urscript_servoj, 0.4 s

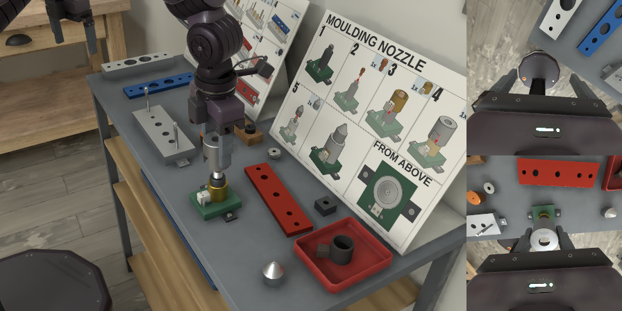R joints 26 139 -65 116 -47 27 -62, 190 -586 125, 0 0 -100, -48 -88 0, 49. L joints 115 8 -106 108 -71 19 -170, 374 -32 129, 0 0 -100, 0 -100 0, 110. Torso joints 720. Base. Camera -350 -953 611, 68 42 -60, 53 -85 1
servoj([0.4558, 2.4252, -1.1367, 2.0187, -0.8134, 0.4717, -1.0908]) # right
rq_move(142) # right
servoj([1.9985, 0.1448, -1.8424, 1.8917, -1.2398, 0.3364, -2.9673]) # left
rq_move(0) # left
set_torso([0.720])
set_base([0.000, 0.000, 0.0000])

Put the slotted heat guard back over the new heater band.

servoj([0.4494, 2.3985, -1.1508, 2.0119, -0.7987, 0.4496, -1.0951]) # right
rq_move(156) # right
set_base([0.000, 0.000, 0.0004])
